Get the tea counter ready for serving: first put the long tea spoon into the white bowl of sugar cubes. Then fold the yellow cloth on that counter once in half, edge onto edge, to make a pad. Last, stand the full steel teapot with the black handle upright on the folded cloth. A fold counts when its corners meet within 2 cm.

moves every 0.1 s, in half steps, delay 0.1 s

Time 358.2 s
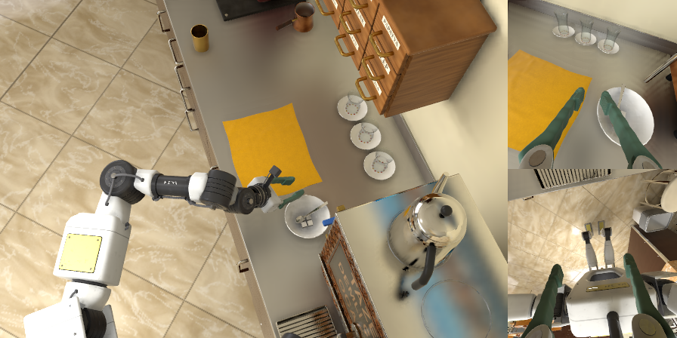C565 R492831266465593490530501405124e499786195 L529874408566563540552500414034e410835392

L454506617498504504500
L454508617497504503500
L452516617498504504500
L452516617498504504500
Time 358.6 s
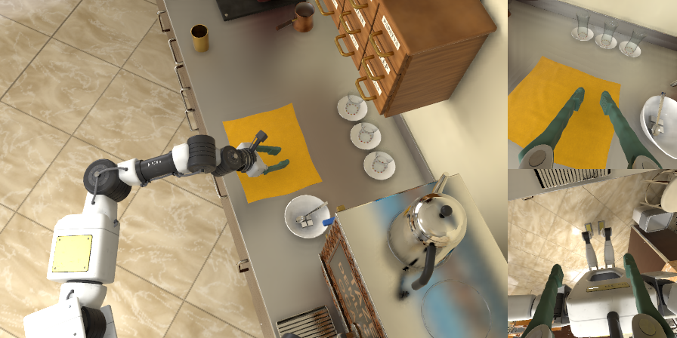C565 R492831265465593490530501405124e499786195 L519876434566566536548500412034e398837394

L453518615498504504500
L454520613498504504500
Re501500498 L454524607498504504500e521488496
L460522592498504504500e532480496
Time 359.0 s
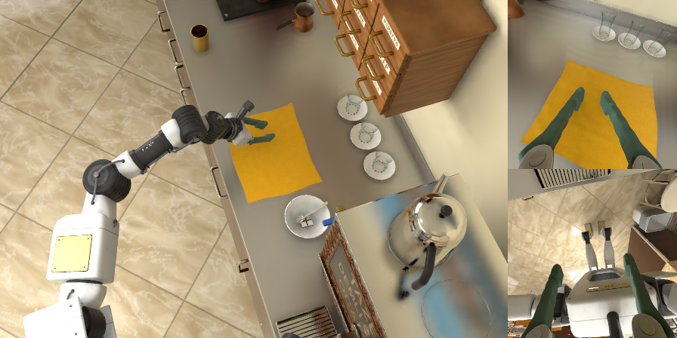C565 R492831265466593490530501405124e499786195 L509881459565569532545499411034e397838395

L467516580e542478491
Re500500500 L472514568501500503500e555480488
L477512556501500503500e562486486
Re503512499 L483508543501500503500e560494486
